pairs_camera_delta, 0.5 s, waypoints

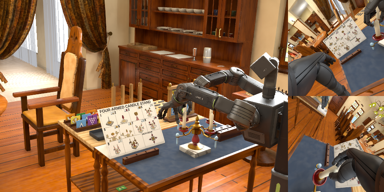R 237 101 1946, -2 96 28, -99 2 -14, 21, tips 12 23 105, 20 56 106, 5 57 106, -8 36 48, -18 35 44. L 131 118 1680, -2 96 28, 71 22 -67, 81, tips 13 10 103, 18 -89 104, 3 -90 105, -11 -90 102, -24 -88 86. Base. Camera 918, 3 -96 -28

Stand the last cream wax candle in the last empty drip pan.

R: position x=-14 y=-87 z=+5 rotation rx=+0.0 ry=+0.0 rz=+0.0 grip=+13 thumb thumb_x=+0 thumb_y=-7 thumb_z=+0 index index_x=+0 index_y=+8 index_z=+0 middle middle_x=+0 middle_y=+6 middle_z=+0 ring ring_x=+0 ring_y=-1 ring_z=+5 little little_x=+0 little_y=-1 little_z=+4 | L: position x=+0 y=+0 z=+0 | base forward=+0 left=+0 turn_left=+0.0
